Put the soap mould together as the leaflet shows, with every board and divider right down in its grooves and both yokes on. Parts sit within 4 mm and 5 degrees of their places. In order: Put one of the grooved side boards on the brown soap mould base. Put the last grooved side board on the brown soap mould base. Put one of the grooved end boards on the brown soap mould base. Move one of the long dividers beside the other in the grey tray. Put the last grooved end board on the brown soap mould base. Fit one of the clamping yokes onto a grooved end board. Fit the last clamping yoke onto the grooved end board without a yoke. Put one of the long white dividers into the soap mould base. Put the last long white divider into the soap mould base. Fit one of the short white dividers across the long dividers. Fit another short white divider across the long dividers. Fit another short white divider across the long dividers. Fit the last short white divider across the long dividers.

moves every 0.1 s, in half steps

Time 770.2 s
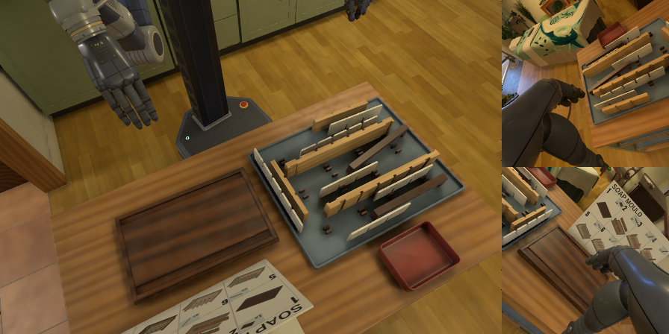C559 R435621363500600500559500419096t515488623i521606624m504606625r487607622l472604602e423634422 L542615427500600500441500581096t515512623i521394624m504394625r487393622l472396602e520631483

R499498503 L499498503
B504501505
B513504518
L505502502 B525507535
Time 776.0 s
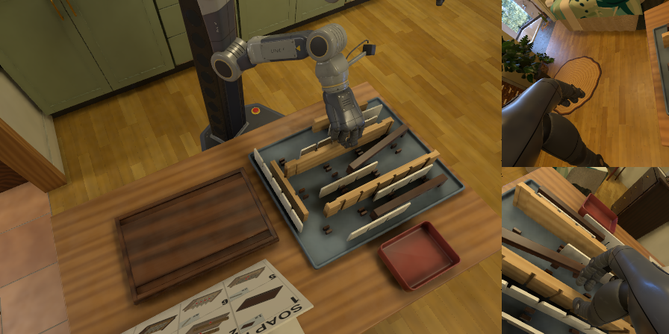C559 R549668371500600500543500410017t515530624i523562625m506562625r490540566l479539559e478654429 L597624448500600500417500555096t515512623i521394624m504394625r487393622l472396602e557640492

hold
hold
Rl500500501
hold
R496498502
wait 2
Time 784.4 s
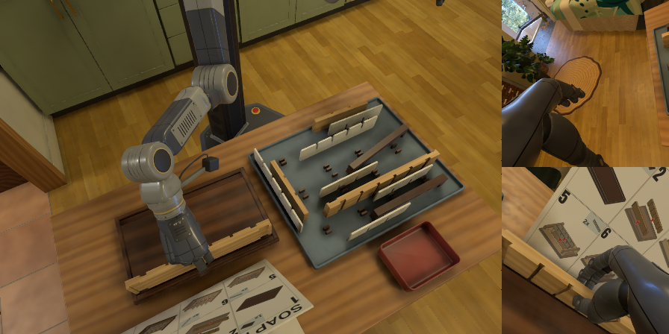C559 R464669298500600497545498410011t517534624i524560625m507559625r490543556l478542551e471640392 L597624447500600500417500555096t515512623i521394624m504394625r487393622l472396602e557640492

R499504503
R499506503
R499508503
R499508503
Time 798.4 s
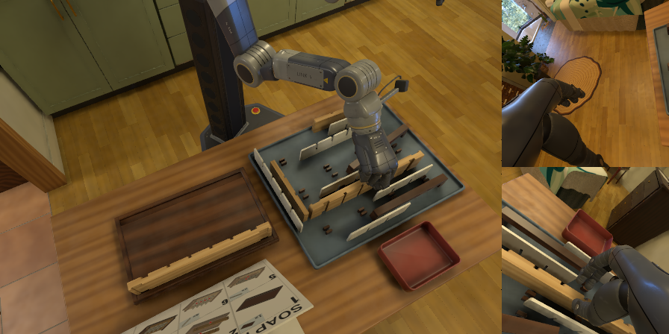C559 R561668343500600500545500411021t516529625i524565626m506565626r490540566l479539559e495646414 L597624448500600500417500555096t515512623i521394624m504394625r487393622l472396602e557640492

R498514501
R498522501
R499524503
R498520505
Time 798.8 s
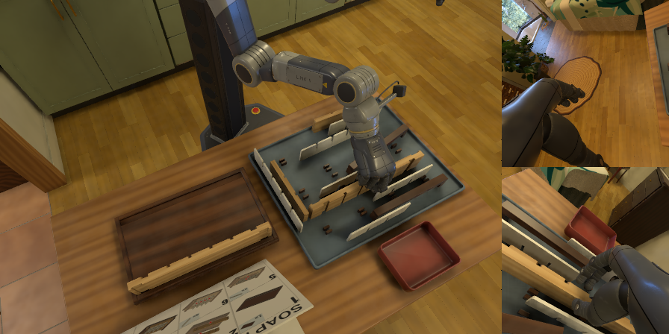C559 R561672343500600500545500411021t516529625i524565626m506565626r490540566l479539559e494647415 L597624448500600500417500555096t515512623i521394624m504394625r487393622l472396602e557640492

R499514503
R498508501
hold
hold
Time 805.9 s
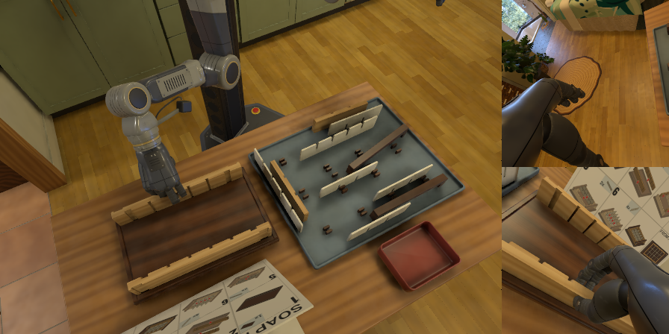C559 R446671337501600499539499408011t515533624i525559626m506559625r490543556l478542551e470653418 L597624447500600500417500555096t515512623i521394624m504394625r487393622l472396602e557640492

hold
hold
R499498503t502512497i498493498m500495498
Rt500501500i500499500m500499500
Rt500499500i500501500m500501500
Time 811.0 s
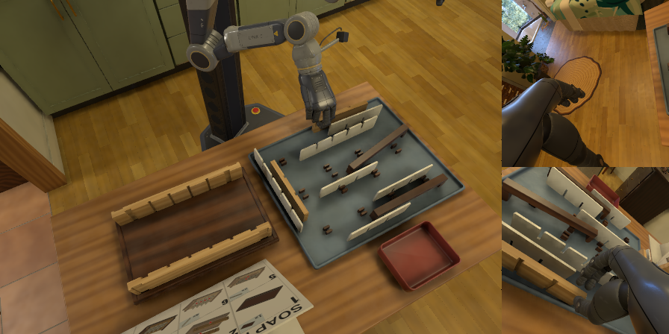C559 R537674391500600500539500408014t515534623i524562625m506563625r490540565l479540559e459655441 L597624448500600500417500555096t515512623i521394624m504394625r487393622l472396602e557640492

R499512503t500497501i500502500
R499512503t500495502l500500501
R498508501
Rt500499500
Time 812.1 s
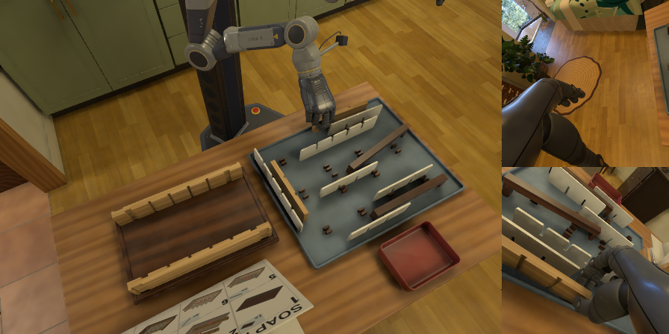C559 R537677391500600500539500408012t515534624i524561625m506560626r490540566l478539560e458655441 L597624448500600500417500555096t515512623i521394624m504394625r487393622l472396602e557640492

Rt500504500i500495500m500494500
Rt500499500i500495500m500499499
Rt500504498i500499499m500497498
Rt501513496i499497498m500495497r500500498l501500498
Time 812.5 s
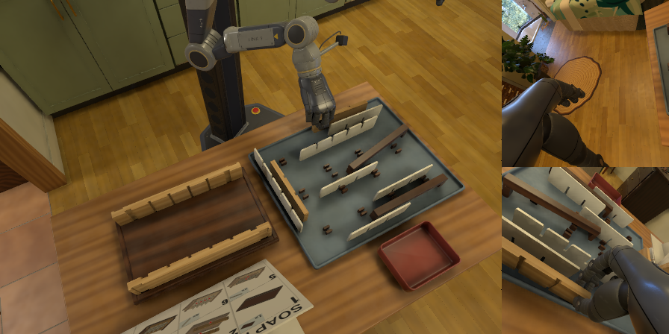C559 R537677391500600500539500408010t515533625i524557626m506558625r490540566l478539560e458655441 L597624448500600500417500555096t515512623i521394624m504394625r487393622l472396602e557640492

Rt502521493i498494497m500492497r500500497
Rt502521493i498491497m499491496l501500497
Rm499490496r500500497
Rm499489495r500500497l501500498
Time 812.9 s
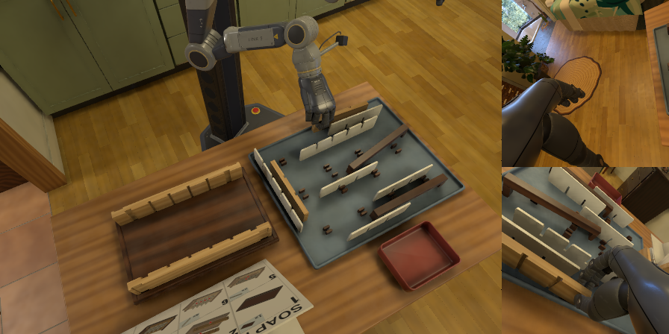C559 R537677391500600500539500408007t515536624i523558625m506558626r490540563l479539557e458655441 L597624448500600500417500555096t515512623i521394624m504394625r487393622l472396602e557640492

Rr500500497l500500498
Rr500500497l500500498
hold
Rm499490495r500501497l500501498
R498500501
hold
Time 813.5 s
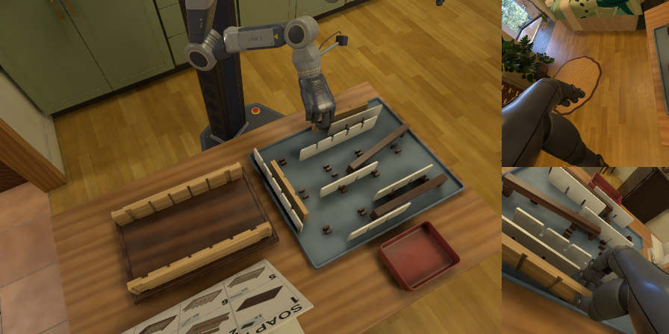C559 R537677391500600500539500408007t515536624i523558625m506558625r490541557l479540553e458655441 L597624448500600500417500555096t515512623i521394624m504394625r487393622l472396602e557640492

Rr499501498l500501498
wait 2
R490498496r500502499
R481498491500498500500
R471498484
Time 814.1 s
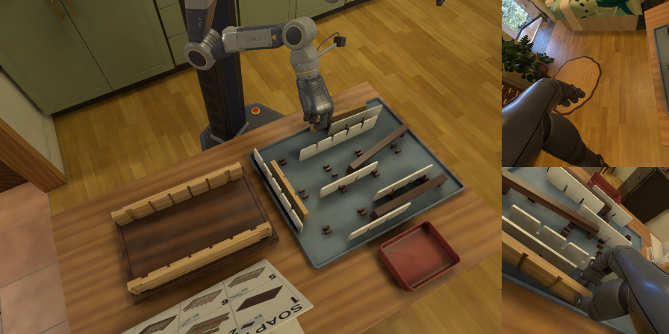C559 R535677390500600500539500408007t515536624i523558625m506558625r490543556l478541551e457655442 L598624448500600500417500555096t515512623i521394624m504394625r487393622l472396602e557640492

R465498480500496500500
R458500478500496500500
R456500477500496500500
R458498477500496500500
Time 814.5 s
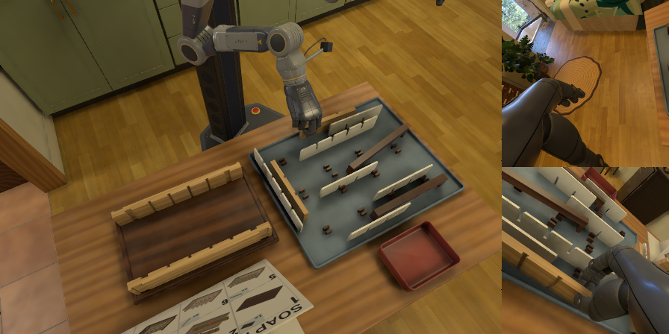C559 R527677385500600500542500409007t515536624i523558625m506558625r490543555l478541551e453653447 L597624448500600500417500555096t515512623i521394624m504394625r487393622l472396602e557640492

R461498480500496500500
R471498484
R481500491500498500500
R490500496
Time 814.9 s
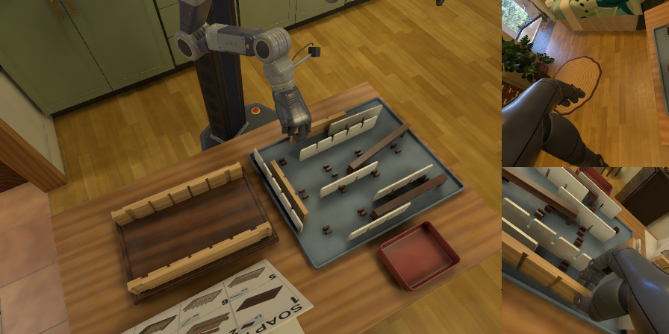C559 R521677381500600501544500410007t515536624i523558625m506558625r490543555l478541551e451653450 L597624448500600500417500555096t515512623i521394624m504394625r487393622l472396602e557640492

hold
hold
hold
Rt500510497i499495498m500495498
Rt501500500i500499500m500499500
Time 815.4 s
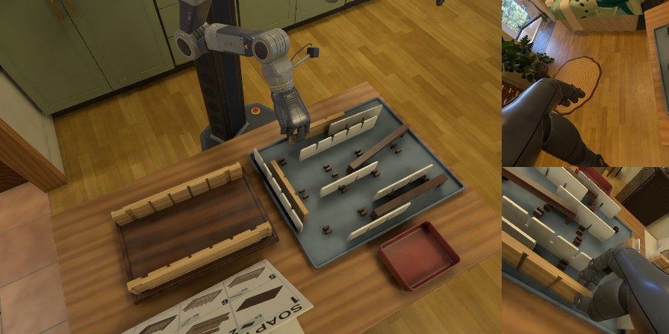C559 R520677381500600501544500410007t515536624i523558625m506558625r490543555l478541551e451652450 L597624448500600500417500555096t515512623i521394624m504394625r487393622l472396602e557640492

Rt500499500i500502500m500502500
Rt500498500i500503500m500503500
Rt500497500i500504500m500504500
Rt500495500i500505500m500505500r500499502l500499501
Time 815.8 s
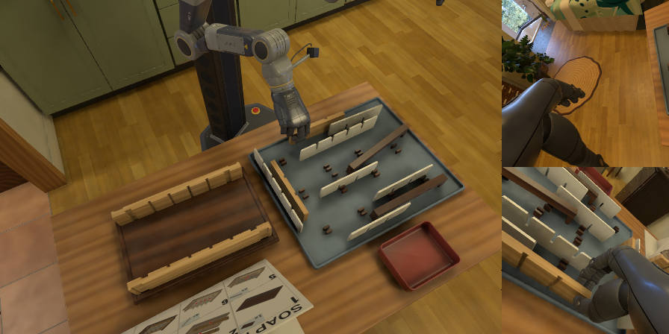C559 R520677381500600501544500410013t515533625i523561625m506561626r490543555l478541551e451653450 L597624448500600500417500555096t515512623i521394624m504394625r487393622l472396602e557640492

Rt500496500i500503500r500496503l501497503
Rr500499505l501498505
Rr500499504
Rr500500506
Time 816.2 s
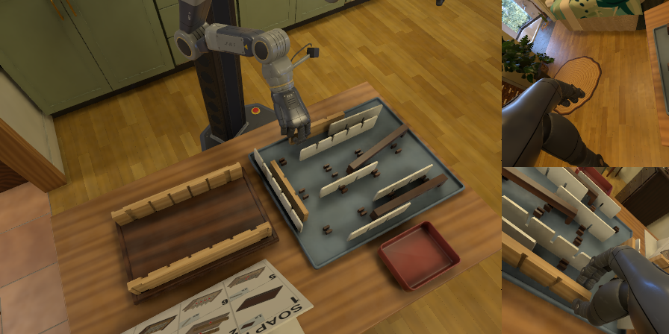C559 R520677381500600501544500410020t515529625i523564625m506564626r490541560l479539555e451652450 L597624448500600500417500555096t515512623i521394624m504394625r487393622l472396602e557640492

Rr500499505l500501503
hold
Rr500500502l500500502
Rl500500501
Rl500500501
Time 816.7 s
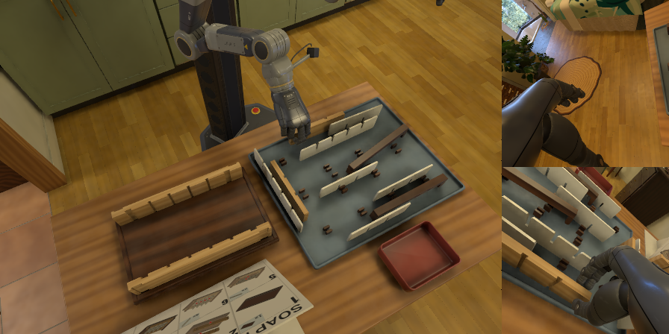C559 R520677381500600501544500410020t515529625i523564625m506564626r490540566l478539559e451652450 L597624448500600500417500555096t515512623i521394624m504394625r487393622l472396602e557640492

R499490503
R499472503
R509460505
R524454511498502501500
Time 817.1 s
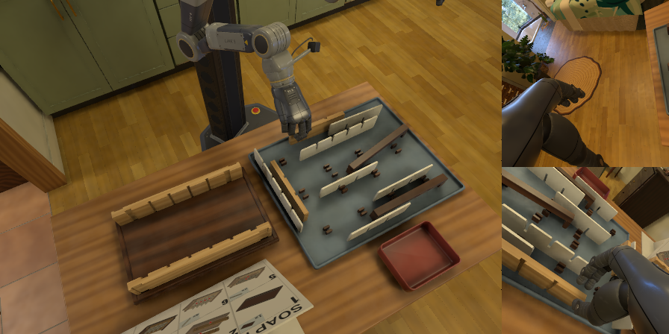C559 R521672382500600500544500410020t515529625i523564625m506564626r490540566l478540559e453653448 L597624448500600500417500555096t515512623i521394624m504394625r487393622l472396602e557640492

R543468521498504501500
R559494527500504500500
R557508528500504500500
R544508523
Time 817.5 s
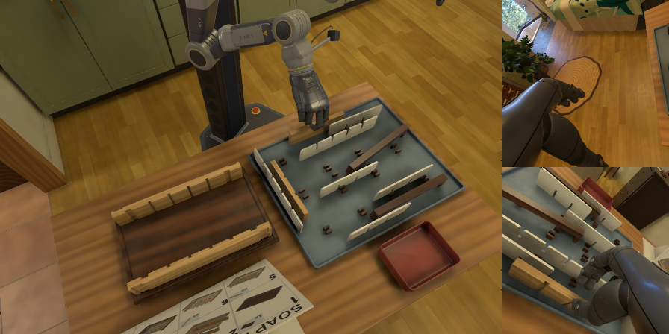C559 R532669386500600500541500409020t515529625i523564625m506564626r490540566l478540559e459655441 L598624448500600500417500555096t515512623i521394624m504394625r487393622l472396602e557640492

R526504515
hold
hold
hold
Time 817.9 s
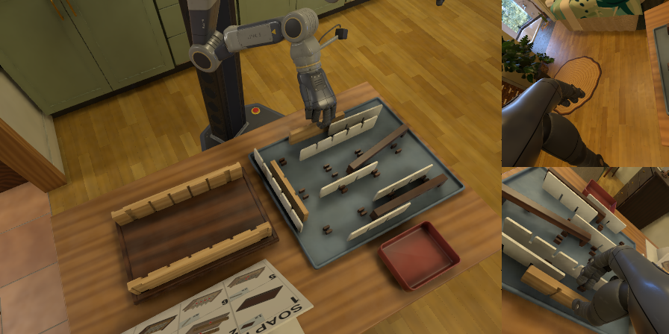C559 R536670388500600500541500409020t515529625i523564625m506564626r490540566l478540559e461655440 L597624448500600500417500555096t515512623i521394624m504394625r487393622l472396602e557640492

R501510502
R501522502502502499500
R499526503
R498524501
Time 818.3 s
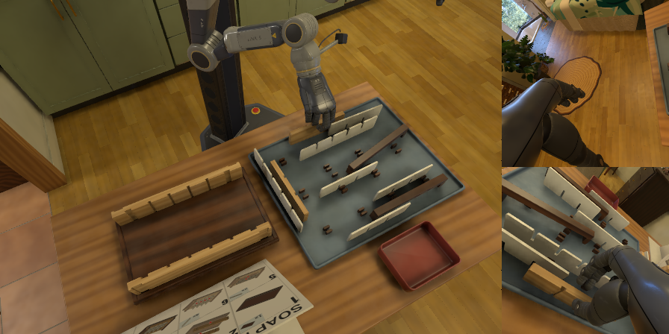C559 R536674388500600501540500408020t515529625i523564625m506564626r490540566l478540559e460655441 L597624448500600500417500555096t515512623i521394624m504394625r487393622l472396602e557640492

R496520502
R496512502
R498506501
hold
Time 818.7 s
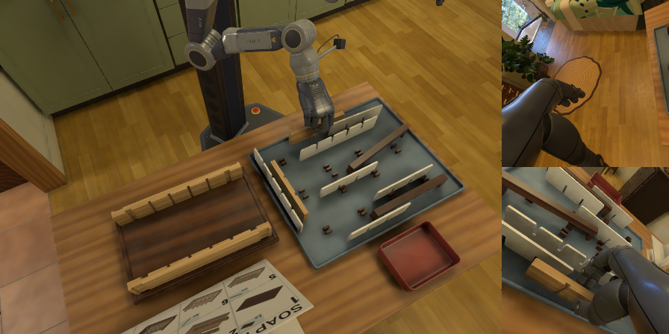C559 R536677388500600501540500408020t515529625i523564625m506564626r490540566l478540559e458655442 L597624448500600500417500555096t515512623i521394624m504394625r487393622l472396602e557640492

hold
hold
Rt500506500i500495500m500495500
hold
Rt500506500i500495500m500494500
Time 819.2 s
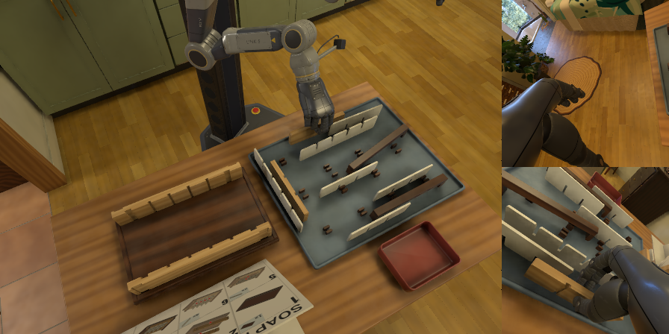C559 R536677388500600501540500408011t515534625i523560625m506560626r490540566l478540559e458655442 L597624448500600500417500555096t515512623i521394624m504394625r487393622l472396602e557640492

Rt500505500i500495500m500494500
Rt499500500i500495500m500494500
Rt500503499i500499500m500498499
Rt501512496i499497498m500496497r500500499l501500499
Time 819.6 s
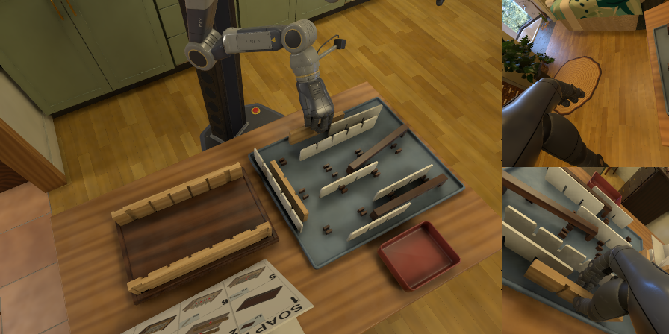C559 R536677388500600500540500408009t515533625i524557626m506557626r490540566l478540559e458655442 L597624448500600500417500555096t515512623i521394624m504394625r487393622l472396602e557640492

Rt502520493i499495497m500494496r500500497l501500498
Rt502523491i499491496m499491495l501500497
Rt502521492m499490495r500500497
Rr500500497l500500498
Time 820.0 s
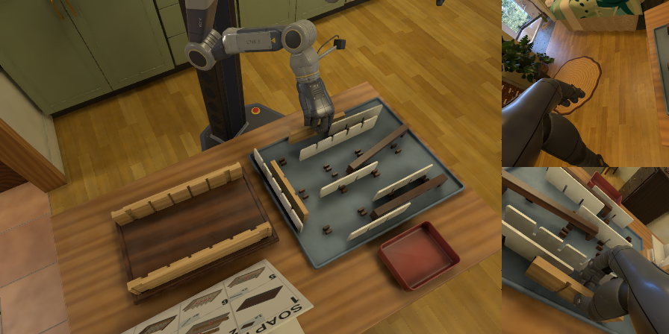C559 R536677388500600501540500408007t516536624i524558625m506558625r490540563l479540556e458655442 L597624448500600500417500555096t515512623i521394624m504394625r487393622l472396602e557640492

Rr500500497l500500498
Rr500500497l500500498
hold
Rr500501497l500501498
R499486503
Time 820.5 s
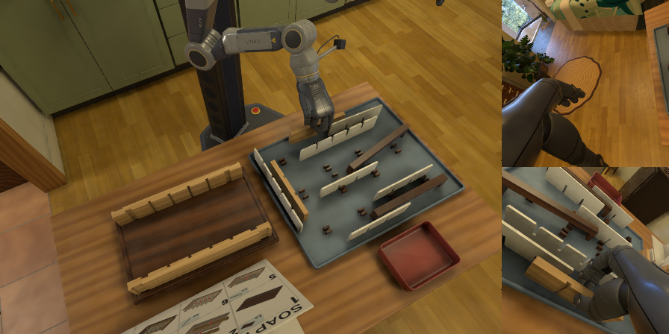C559 R536677388500600501540500408007t516536624i524558625m506558625r490540559l479540554e458655442 L597624448500600500417500555096t515512623i521394624m504394625r487393622l472396602e557640492

R501464502
R502446499i497490496r499501498l500501498
R500436500
R501426497500492500500
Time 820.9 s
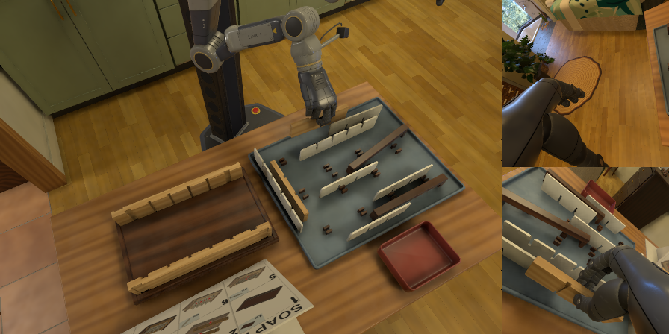C559 R536667388500600500540500408007t516536624i523558625m506558625r490541556l478541551e463655439 L597624448500600500417500555096t515512623i521394624m504394625r487393622l472396602e557640492

R503416488500480500500t502520493r500502499
R507422465500470500500
R514442440500466500500
R517466426500464500500
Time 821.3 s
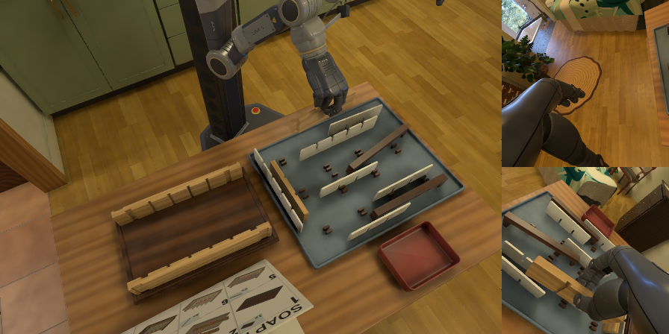C559 R538651380500600500558500418007t516536624i523558625m506558625r490543556l478542551e476654430 L597624448500600500417500555096t515512623i521394624m504394625r487393622l472396602e557640492

R517484421497462499500
R506494422497462499500
R492498423499464498500
R477498429498464496500
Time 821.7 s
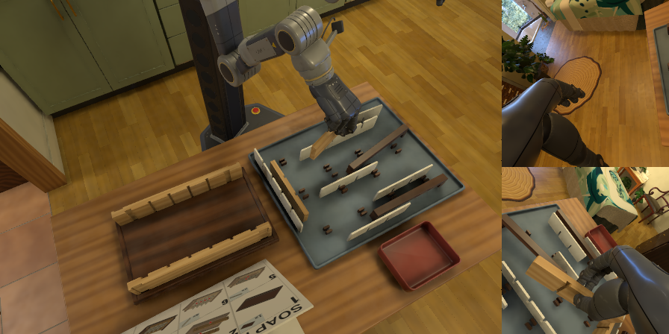C559 R540649363500600500578500438007t516536624i523558625m506558625r490543556l478542551e484651420 L597624448500600500417500555096t515512623i521394624m504394625r487393622l472396602e557640492

R462496436497462497500
R451496445497462499500
R444498454500464500500
R437498459500464500500
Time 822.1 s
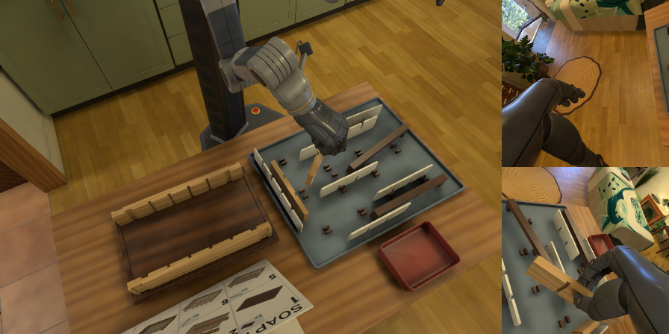C559 R530649350502600500593499463007t516536624i523558625m506558625r490543556l478542551e484648410 L597624448500600500417500555096t515512623i521394624m504394625r487393622l472396602e557640492

R434498463499464498500
R432498468499462498500
R429498471500462500500
R428498474498464501500
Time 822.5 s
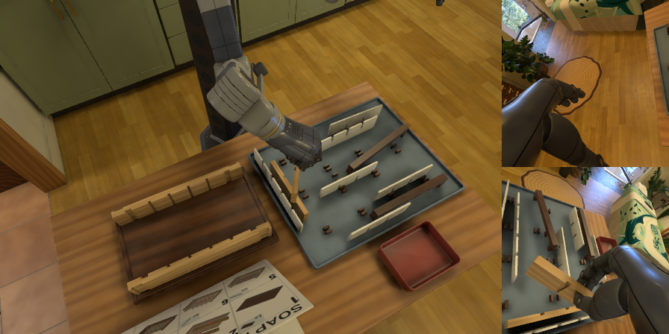C559 R516649342502600500600498490007t516536624i523558625m506558625r490543556l478542551e481644400 L597624447500600500417500555096t515512623i521394624m504394625r487393622l472396602e557640492

R426498475497464499500t501519493i499490497e451478451
R424498474500462500500e408474447
R417498474500462500500e385466449
R411506474500464500500e392460459
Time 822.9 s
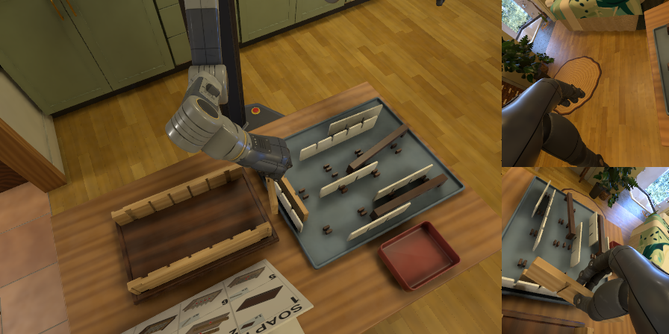C559 R499649335503600500598497519007t516536624i524558625m506558625r490543556l478542551e464638390 L597624447500600500417500555096t515512623i521394624m504394625r487393622l472396602e557640492

R410518473500466500500e411456468
R432526479502474499500e437464479
R465532489500484500500e461478490
R488526497500492500500e480490498
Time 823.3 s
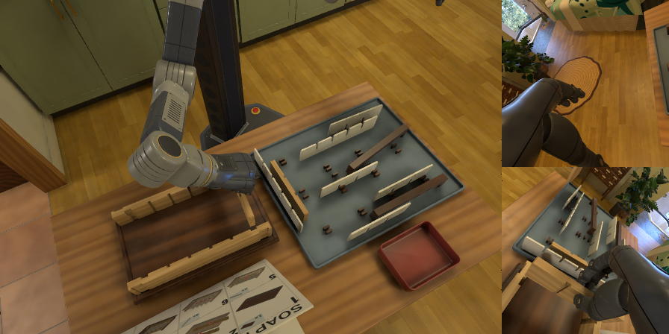C559 R485655330503600502592497539007t516536624i524558626m506558625r490543556l478542551e449631385 L597624447500600500417500555096t515512623i521394624m504394625r487393622l472396602e557640492

hold
hold
R499496503497500499500
R499498503
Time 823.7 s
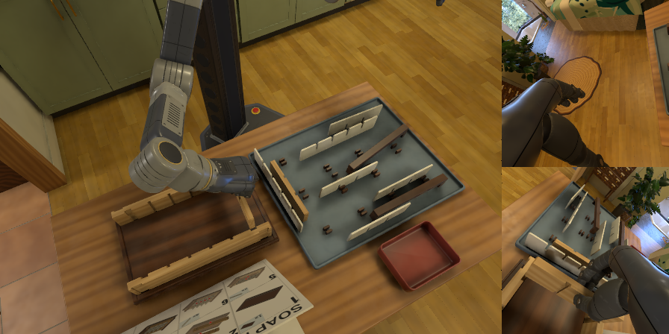C559 R484657330503600501592497540007t516536624i524558626m506558625r490543556l478542551e447631385 L597624448500600500417500555096t515512623i521394624m504394625r487393622l472396602e557640492

hold
R500500504498498501500
R500504504496494500500
R500506504496494500500e489498500
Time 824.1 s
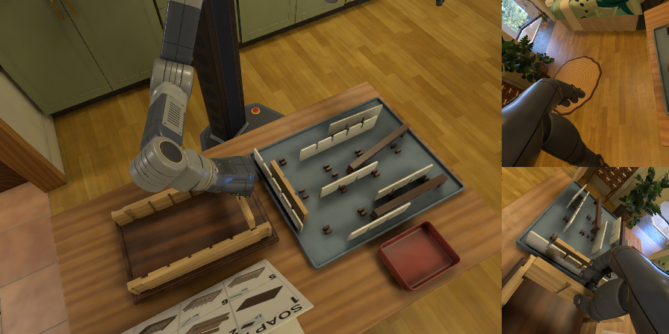C559 R484657330503600500591497542007t516536624i524558626m506558625r490543556l478542551e447631386 L597624447500600500417500555096t515512623i521394624m504394625r487393622l472396602e557640492

R499508503
R499510503
R499508507e491498504
R498506510e484498504
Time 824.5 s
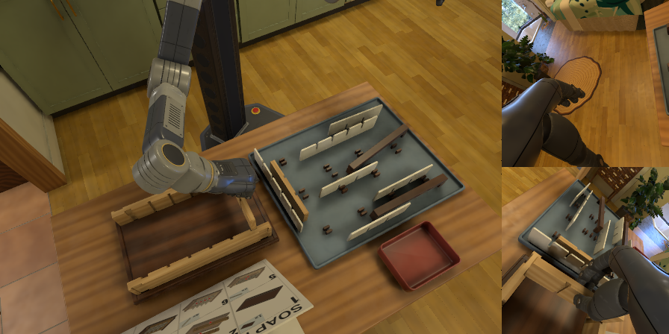C559 R484660330503600499590498543007t516536624i524558626m506558625r490543556l478542551e445631387 L597624447500600500417500555096t515512623i521394624m504394625r487393622l472396602e557640492

R499506507e488498503
R500508504e492498501
R499508503502500499500
R500508500503500501500
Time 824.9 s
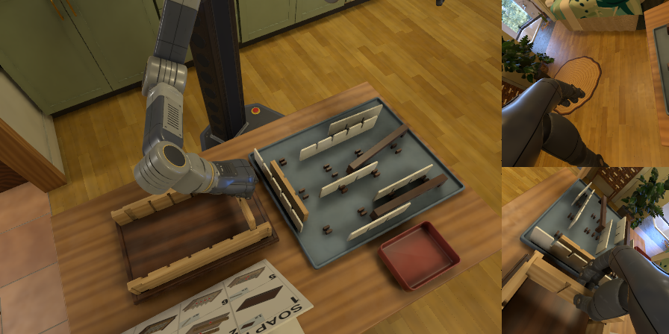C559 R484662331503600500590497543007t516536624i524558626m506558625r490543556l478542551e443631387 L597624448500600500417500555096t515512623i521394624m504394625r487393622l472396602e557640492

R502508499503500503500
R502508499505500502500
R501508497
R502508499503500501500
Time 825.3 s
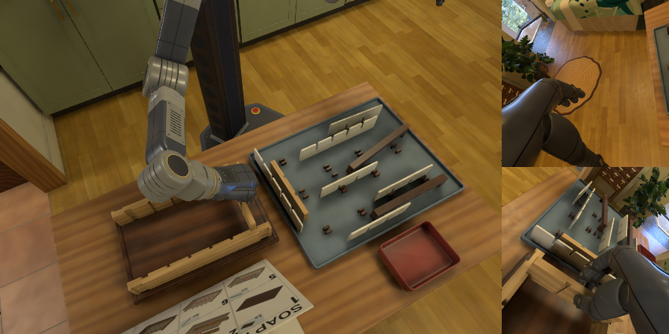C559 R484664330502600503590497543007t516536624i524558626m506558625r490543556l478542551e444630386 L597624447500600500417500555096t515512623i521394624m504394625r487393622l472396602e557640492

R501508502
R499508503
R499510503
R499510503
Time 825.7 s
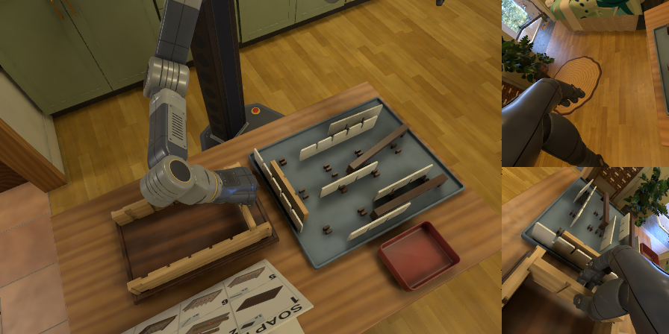C559 R484667330501600504590497542007t516536624i524558626m506558625r490543556l478542551e445630386 L597624447500600500417500555096t515512623i521394624m504394625r487393622l472396602e557640492

R499508503
R499508503
R501508502
R501510502
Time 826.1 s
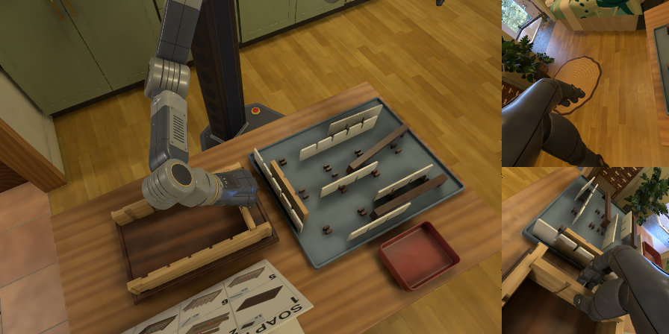C559 R484669330501600504590497542007t516536624i524558626m506558625r490543556l478542551e445631386 L597624447500600500417500555096t515512623i521394624m504394625r487393622l472396602e557640492

R499510503
R499508503
R500508504
R500510504
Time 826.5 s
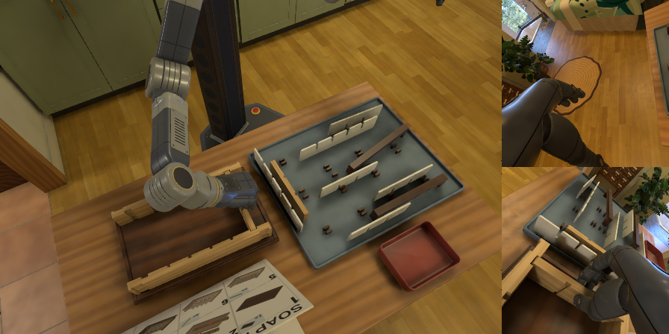C559 R484672330501600504590497543007t516536624i524558626m506558625r490543556l478542551e445631386 L597624447500600500417500555096t515512623i521394624m504394625r487393622l472396602e557640492

R499508503
R499508503
hold
R500500500500500500500
